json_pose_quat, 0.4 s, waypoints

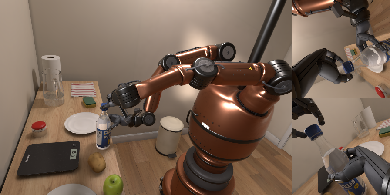R 688 -41 124, 86 50 -13, 50 -86 0, 57, tips 13 5 104, 18 75 105, 4 75 105, -10 75 102. L 683 -41 236, 62 -46 -64, 59 81 0, 26, tips 13 -11 104, 13 -63 105, 5 -37 55, -8 -34 50. Camera 790 641 650, -35 -81 -46, -94 32 13
{"right": {"position": [0.688, -0.041, 0.124], "rotation": [0.172, -0.727, -0.195, -0.635], "gripper": 0.057, "thumb": [0.013, 0.005, 0.104], "index": [0.018, 0.075, 0.105], "middle": [0.004, 0.075, 0.105], "ring": [-0.010, 0.075, 0.102]}, "left": {"position": [0.683, -0.041, 0.236], "rotation": [0.404, 0.280, 0.860, -0.133], "gripper": 0.026, "thumb": [0.013, -0.011, 0.104], "index": [0.013, -0.063, 0.105], "middle": [0.005, -0.037, 0.055], "ring": [-0.008, -0.034, 0.050]}}

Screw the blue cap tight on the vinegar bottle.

{"right": {"rotation": [0.173, -0.727, -0.195, -0.635], "gripper": 0.042, "thumb": [0.016, 0.046, 0.093], "index": [0.017, 0.050, 0.102], "middle": [0.003, 0.061, 0.103], "ring": [-0.010, 0.068, 0.102]}, "left": {"position": [0.684, -0.041, 0.235], "rotation": [0.404, 0.280, 0.861, -0.133], "thumb": [0.013, -0.012, 0.104], "index": [0.013, -0.065, 0.105], "middle": [0.005, -0.037, 0.062], "ring": [-0.008, -0.033, 0.055]}}
